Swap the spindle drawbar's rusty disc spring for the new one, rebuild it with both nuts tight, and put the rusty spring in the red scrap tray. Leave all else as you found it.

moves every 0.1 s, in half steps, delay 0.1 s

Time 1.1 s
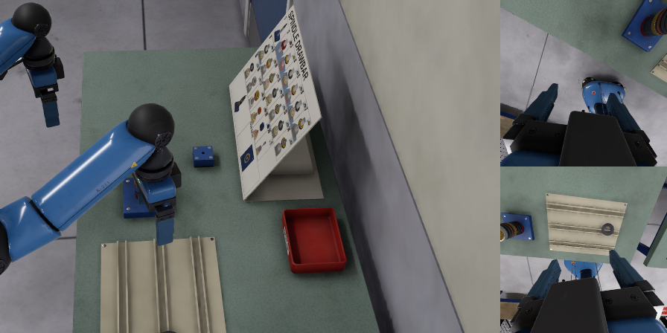C546 R471762470500600500540500408094e410729425 L404780562500600500540500409094e346746513

hold
B501501499
B504504496
L500500500 B509508493
B513512490
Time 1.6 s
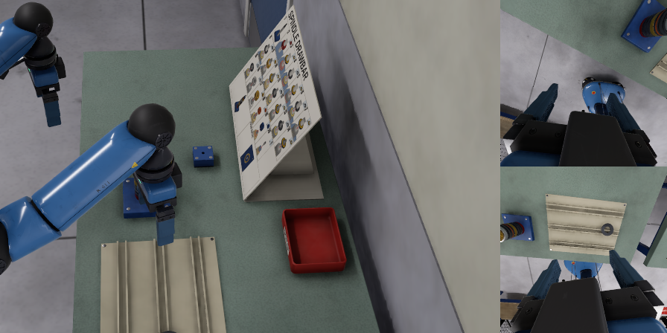C546 R471762469500600500540500408094e410729425 L405780562500600500540500408094e347746513

R502502506 B517516486
B521519483
B525522480
B527525478
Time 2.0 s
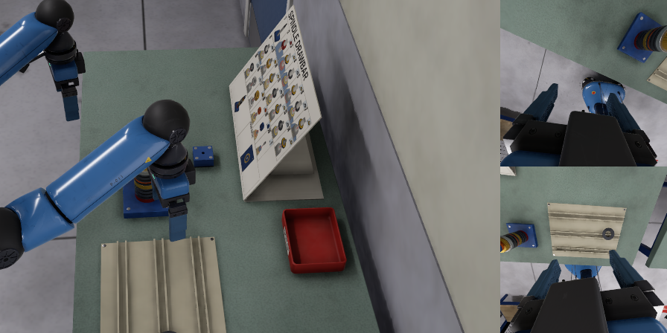C546 R477762472500600500536500407094e414729431 L414780568500600500536500407094e354746521

B529527476
B530527475
B531528474
B532529474
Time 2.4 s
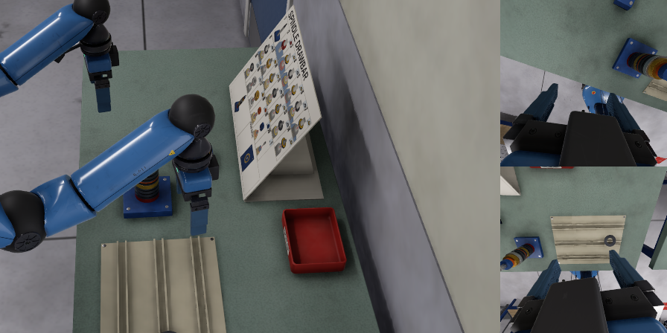C546 R488762477500600500528500404094e421729439 L433780577500600500528500404094e368746534

B533529474
B531528475
B529527476
B527525477
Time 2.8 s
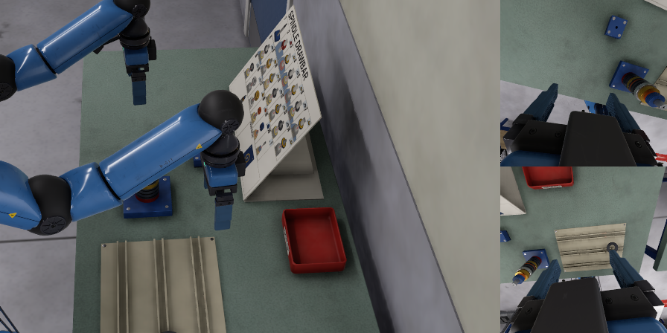C546 R500762481500600500520500402094e430729448 L453781585500600500521500402094e384746547

B525522479
B522519482
B518516486
B514513489
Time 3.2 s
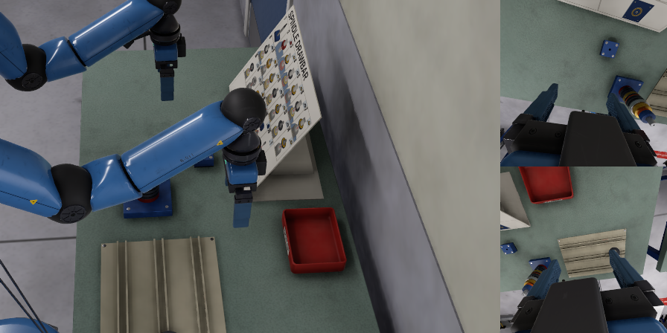C546 R508762482500600500515500401094e437729454 L467781589500600500515500401094e398746556

B510510492
B506506495
hold
hold
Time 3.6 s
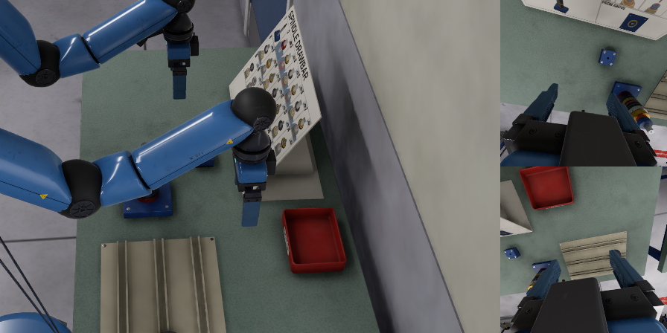C546 R512762483500600500512500401094e441729457 L474781591500600500513500401094e404746560

hold
hold
hold
hold
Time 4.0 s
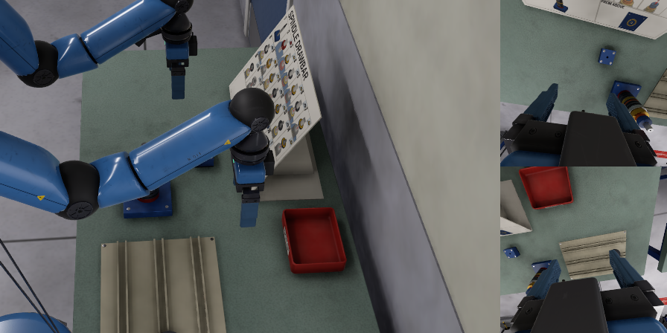C546 R512762482500600500512500401094e441729457 L473780590500600500513500401094e404746560

hold
hold
hold
hold
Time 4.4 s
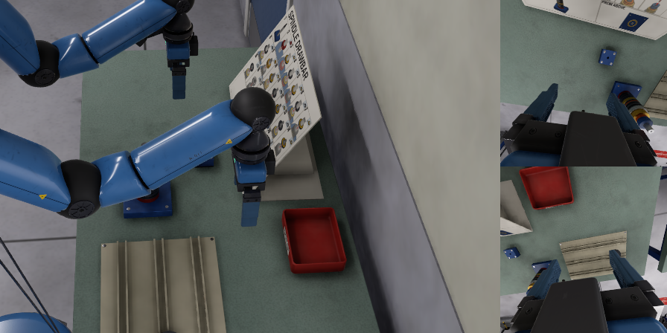C546 R512762483500600500512500401094e441729457 L474780591500600500513500401094e404746560

L492500497502506493500
L486500496502512487495
L483500496501514483500
L483500496501514483493
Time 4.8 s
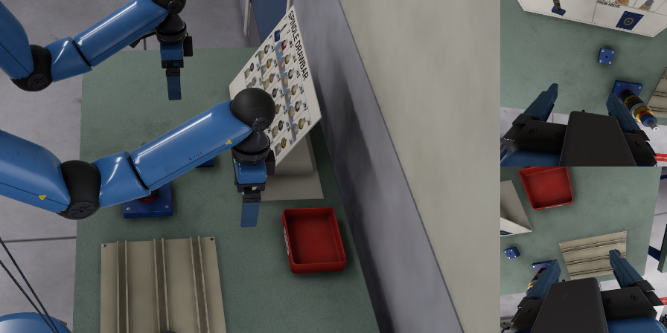C546 R512762483500600500512500401094e441729457 L472780590506600500507500400091e400748558

L482500495501514483500
L483500493500516482497
L486500491498518480500
L485498489498518480497
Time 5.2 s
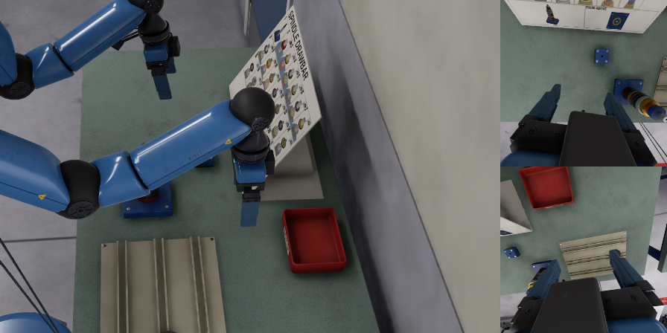C546 R512762483500600500512500401094e441729457 L468780589520598499495500400084e391752555

L484500488497518479500
L482500486496520477497
L483500483496522477500
L483500480495522476496
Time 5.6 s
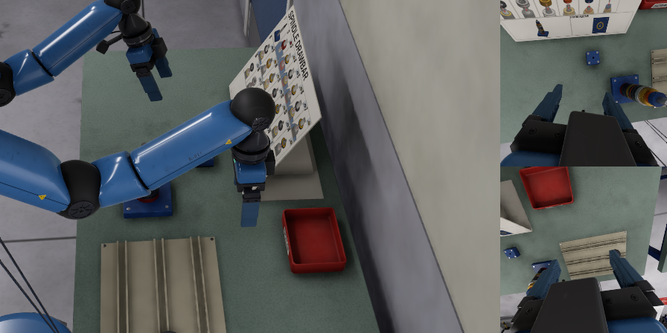C546 R512762483500600500512500401094e441729457 L465780586536593492480499402078e381754552

L483500478493522474500
L482498476492524473497
L485498476490524474500
L485500476489524475497
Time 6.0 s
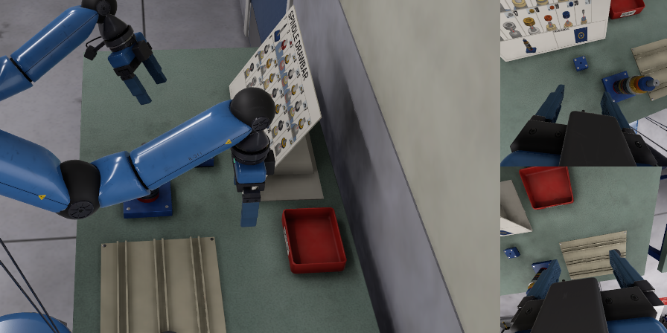C546 R512762483500600500512500401094e441729457 L461780581551584479462500407071e372756547

L485500473487526476500
L486500472487526476500
L486500469486524478500
L487500467487522479495
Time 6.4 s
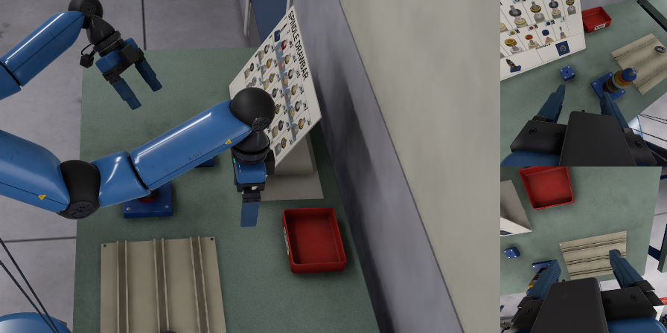C546 R512762483500600500512500401094e441729457 L457780575559571461445500416068e367756544

L488500462486522481500
L490500461484522482500
L491500463485522483500
L492500464487520485496
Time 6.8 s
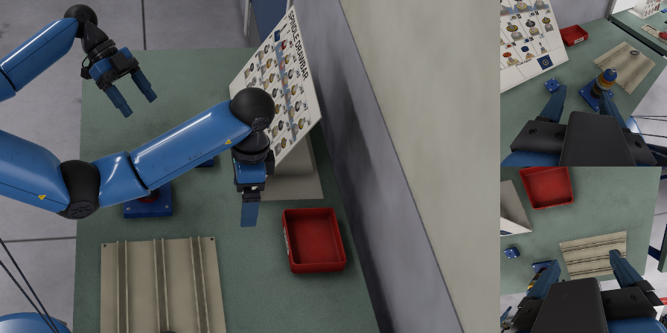C546 R512762483500600500512500401094e441729457 L455780567560556444432500427063e365756542

L494502466487518488500
L494502466486518491500
L497500466488516489500
L496500469488516489500
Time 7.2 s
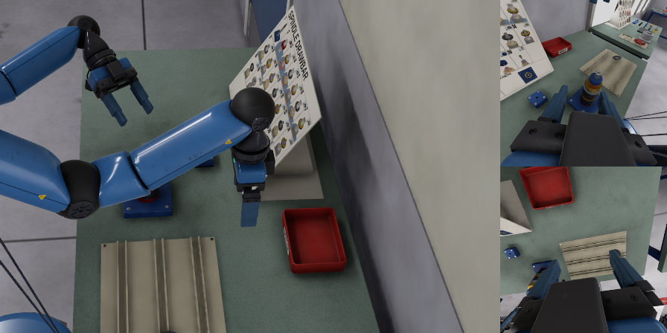C546 R512762483500600500512500401094e441729457 L454781559556545430422500437059e365756542

L495500470488516492500
L498500473488514492503
L498500483
hold
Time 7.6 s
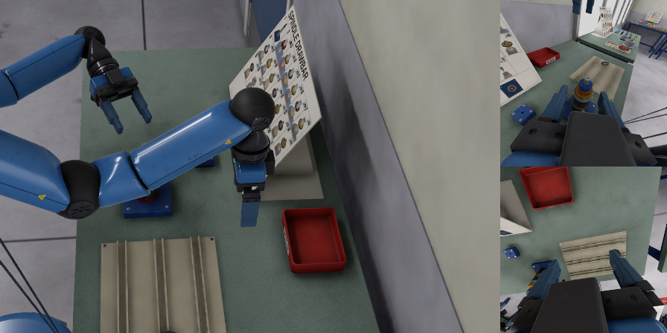C546 R512762483500600500512500401094e441729457 L453781553551534421416500446059e366756543

L499500498500500500500
L499500498500500500494
hold
hold
R488506508500494500500 L503500495500500500496
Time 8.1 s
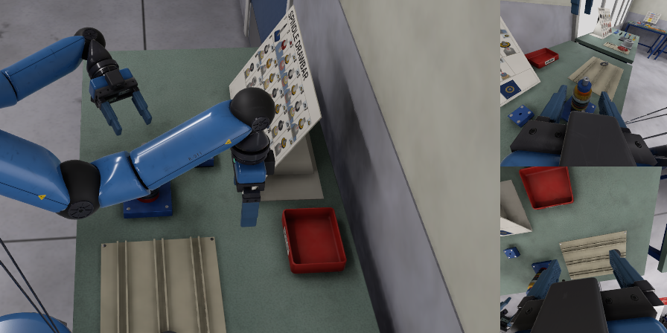C546 R512762483500600500512500401094e441729457 L453781552551534421416500446058e366756543

R479512516500490500494 L508502488500500500495
R484510512 L510504484
L507504483
R499500498500500500504 L504502489
